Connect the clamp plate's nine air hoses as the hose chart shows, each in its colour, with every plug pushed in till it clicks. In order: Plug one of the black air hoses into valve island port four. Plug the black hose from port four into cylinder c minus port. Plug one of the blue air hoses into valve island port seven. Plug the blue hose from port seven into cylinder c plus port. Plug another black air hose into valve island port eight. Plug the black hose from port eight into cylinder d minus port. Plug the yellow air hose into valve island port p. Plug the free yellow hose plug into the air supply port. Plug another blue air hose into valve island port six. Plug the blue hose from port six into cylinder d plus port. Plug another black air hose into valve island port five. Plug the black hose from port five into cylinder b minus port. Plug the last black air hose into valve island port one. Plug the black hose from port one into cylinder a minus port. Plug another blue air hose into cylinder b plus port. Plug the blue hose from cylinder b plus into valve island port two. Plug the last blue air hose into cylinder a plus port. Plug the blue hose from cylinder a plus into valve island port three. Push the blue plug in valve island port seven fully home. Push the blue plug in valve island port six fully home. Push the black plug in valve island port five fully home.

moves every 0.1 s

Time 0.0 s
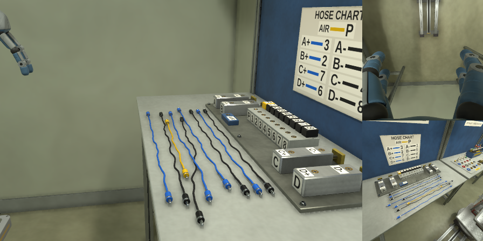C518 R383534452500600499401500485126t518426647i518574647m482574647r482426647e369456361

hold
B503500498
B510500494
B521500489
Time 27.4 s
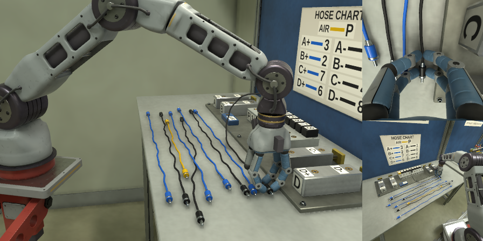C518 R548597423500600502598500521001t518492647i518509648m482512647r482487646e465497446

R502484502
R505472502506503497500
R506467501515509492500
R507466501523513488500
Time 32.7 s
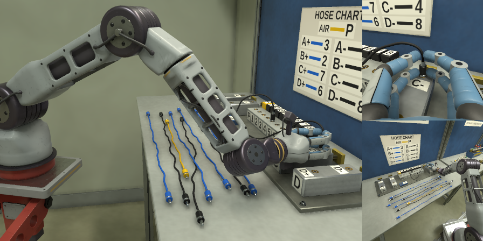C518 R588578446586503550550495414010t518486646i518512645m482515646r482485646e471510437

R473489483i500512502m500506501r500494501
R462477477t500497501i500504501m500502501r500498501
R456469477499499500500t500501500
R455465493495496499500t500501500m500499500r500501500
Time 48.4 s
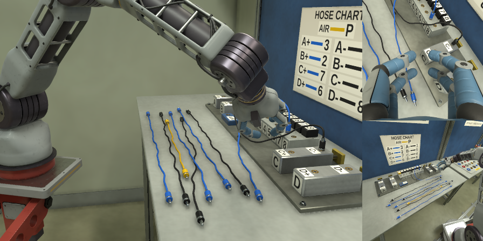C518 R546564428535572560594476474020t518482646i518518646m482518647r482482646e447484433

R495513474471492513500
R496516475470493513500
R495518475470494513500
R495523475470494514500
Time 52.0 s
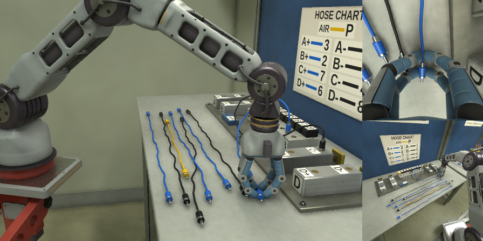C518 R543597417500600502600500498001t518492647i518509647m482512646r482486646e462494443

R501498501
R502486502501500500500m500484493
R502474503505502498500
R502467503515506493500
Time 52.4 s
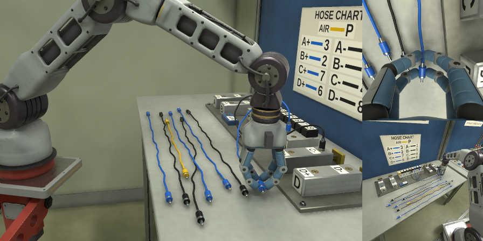C518 R544590418502600507600498496001t518492648i518509647m482512646r482486646e461493443

R502468503525510488500
R503470503530512486500
R504474505531512485500
R505477506531512484500
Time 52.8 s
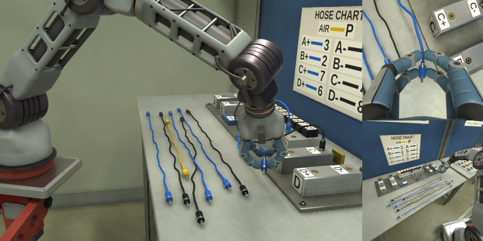C518 R546578421526586544596484475001t518493647i518509647m482512646r482486646e453488435

R505480507531512484500
R506482509531513484500
R507485511530514484500
R508487514529515484500
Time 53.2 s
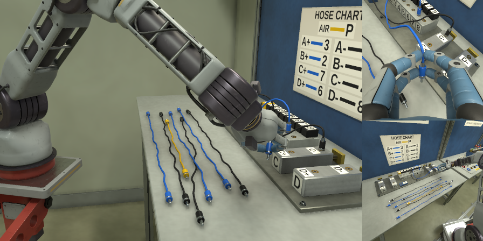C518 R549570426552553567584480450001t518493647i518509647m482512646r482486646e449488428

R510489517528517484500
R514491521527519485500r500515494
R518494524525520485500
R526502527522521486500
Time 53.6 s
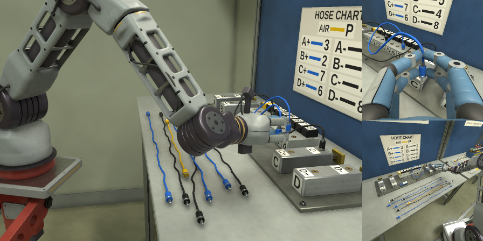C518 R557565435578514561563487423000t518493647i518509647m482511646r482486646e450488429

R531511526517519489500
R528519521509512494500
R520518513i500481491
R511511507
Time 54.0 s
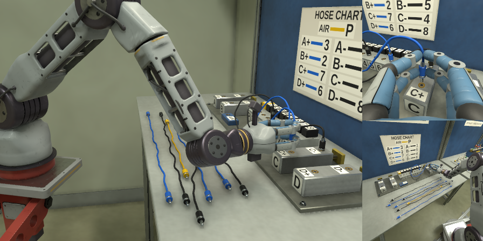C518 R567571443586502550550492414000t518493647i518509647m482511646r482486646e460495435

hold
hold
hold
hold
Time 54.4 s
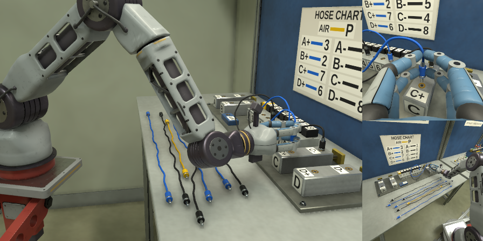C518 R568572443586502550550492414000t518493647i518509647m482511646r482486646e461496435

hold
R499503499
R498506498501500500500t500520489i500472484m500475487r500524488
R499507498t500526485i500464477m500468481r500532482
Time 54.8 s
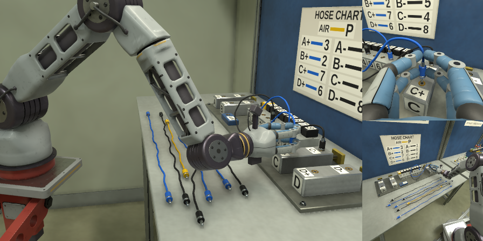C518 R567573442586501550550493414000t518493647i518509647m482511646r482487646e461497435

R500505499m500468481
R501503500t500522488i500470482m500473486r500525487
R501503501t500515492i500478488m500479490r500519491
R500503501t500511495i500484493m500485494r500513495
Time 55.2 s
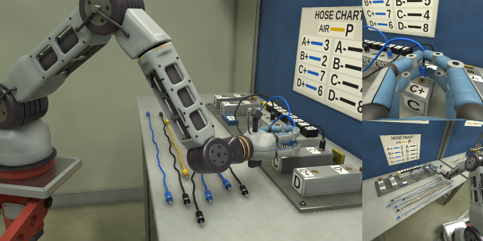C518 R568575443586501550550493414000t518495647i518507647m482511646r482487646e462498434

R499503500t500507497i500491496m500491497r500507498
R499503499t500506497m500492497r500506498
R499504500t500507497m500491497
R500506500
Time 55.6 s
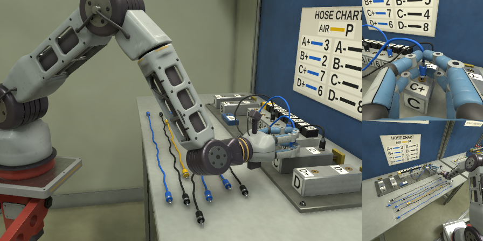C518 R567576442586501550550493414000t518494647i518507647m482512647r482487646e462499434

R500508500
R500510500r500507497
R500510500
R500510500
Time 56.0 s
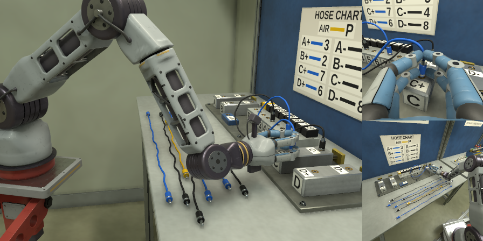C518 R567578442586501550550493414000t518494647i518507647m482512647r482487646e463500433

R500510500
R500509501
hold
hold
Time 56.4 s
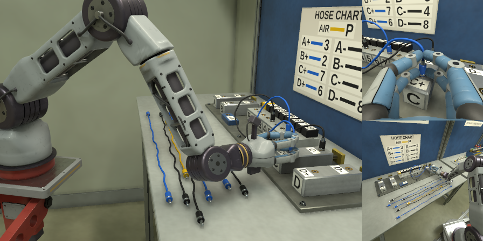C518 R567579442586501550550493414000t518494647i518507647m482511647r482487646e464501433

hold
hold
R500504501
R500500501t500505497i500494497m500494497r500505498
Rt500496499i500502499m500500499r500500499
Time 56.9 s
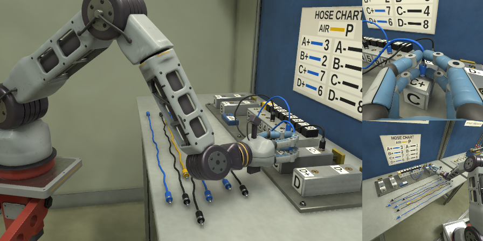C518 R567578442587501550550493414000t518494647i518508647m482512647r482487646e463501433

R498500499t500490499i500509500m500505500r500496501
R486496492t500489500i500511500m500506500r500495501
R473489484t500491500m500506500r500495501
R461478477t500496500m500503500
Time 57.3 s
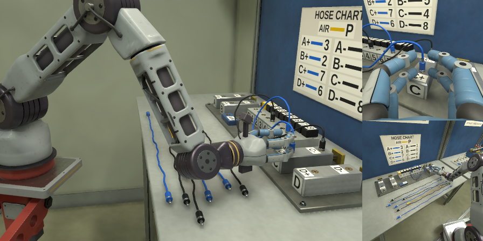C518 R560575438587501550550493414019t518482647i518517647m482518646r482482646e460497431

R456469477499499500500t500499500i500501500r500499500
R456464493495496499500
R462467516490492498500r500501500
R471477539484485496500
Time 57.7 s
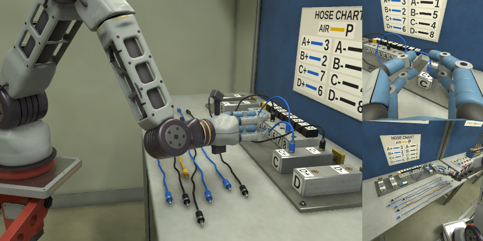C518 R542562439583505556556484419020t518482647i518518647m482518646r482482646e445483431

R480487553480479494500
R486495558477476493500
R488496557476474491500
R490496553477474489500
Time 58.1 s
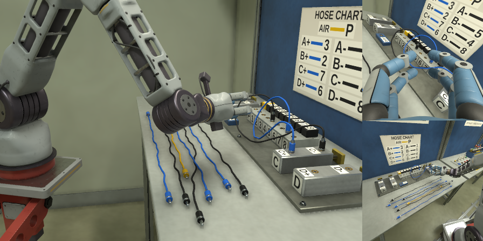C518 R535560462561518577575454452020t518482647i518518646m482518646r482482646e442477440

R491497549478474487500
R491497546478474486500
R491497544479474486500
R492498543480474485500
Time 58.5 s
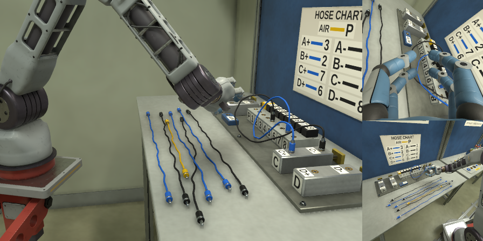C518 R531559482536534587572431498020t518482647i518518646m482518646r482482646e442474449

R493499541481474485500
R493499540481474485500
R492500540482474484500
R492501540483473484500
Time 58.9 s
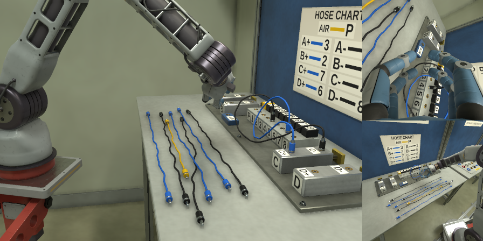C518 R527560498512552584547422541020t518482647i518518646m482518646r482482646e443473458

R493503539484473484500
R493503538485472484500
R492504539485472484500
R492505539486472484500
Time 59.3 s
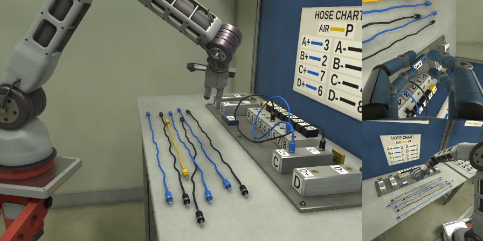C518 R523562514494569572506428569020t518482647i518518646m482518646r482482646e444473468

R492505539487471485500
R492506539487471485500
R491507540488471485500
R491506540488470485500
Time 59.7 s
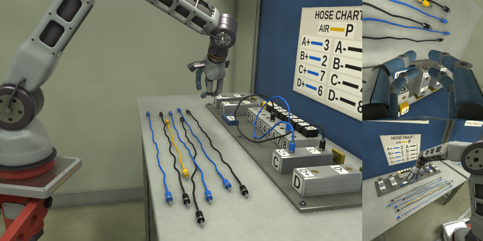C518 R519565530484583553460445574020t518482647i518518646m482518646r482482646e445474480

R491506540488470485500
R490506542489470485500
R490507543490469486500
R489508544490469487500
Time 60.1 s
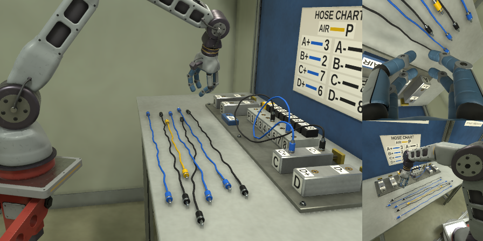C518 R516568547483593531421468553020t518482647i518518646m482518646r482482646e444476492

R489508545490469487500
R488508546490469486500
R488510548491469487500
R486515551491468488500
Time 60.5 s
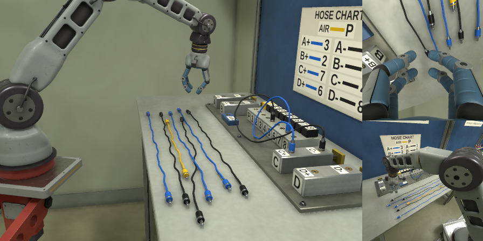C518 R511572566492599512402490514020t518482647i518518646m482518646r482482646e442479507

R487521550491470489500
R489525541492477492500
R493525528494485495500
R497517514497493498500
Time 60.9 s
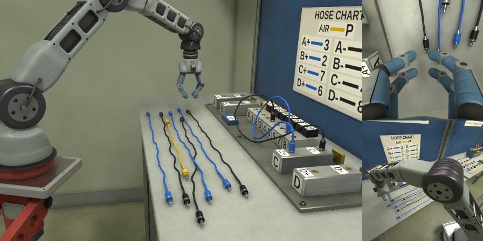C518 R507582581500600500401500485020t518482647i518518646m482518646r482482646e441487521

hold
R500500499
hold
R500501498
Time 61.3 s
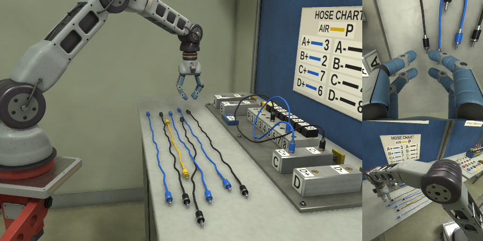C518 R507582581500600500401500484020t518482647i518518646m482518646r482482646e441487522

R500508490500497500500
R499516480499495500500
R498522476499494500500
R498526478499493500500
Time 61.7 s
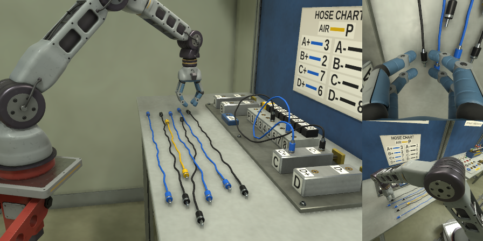C518 R507589573500600499403500477020t518482647i518518646m482518646r482482646e442486519

R499526485
R500524493
R500515499
hold
